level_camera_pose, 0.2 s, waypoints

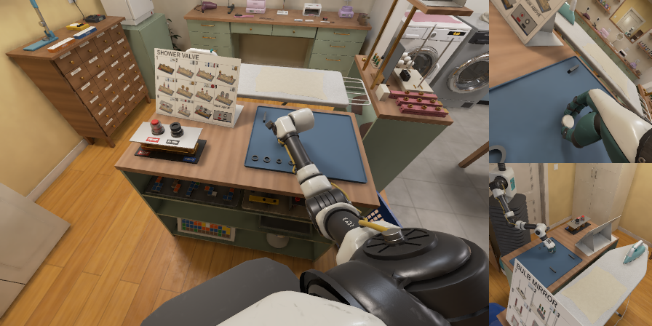R 166 619 632, 0 100 0, -9 0 100, 21, tips 15 29 124, 24 65 126, 7 66 125, -9 41 58, -21 39 53. Base. Head -25 50. Camera 643, 0 77 63, 100 0 0
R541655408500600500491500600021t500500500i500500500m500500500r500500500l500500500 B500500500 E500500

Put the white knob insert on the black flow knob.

R542649408500600500491500600006t502513496i499492498m500494498r500501499l500500499
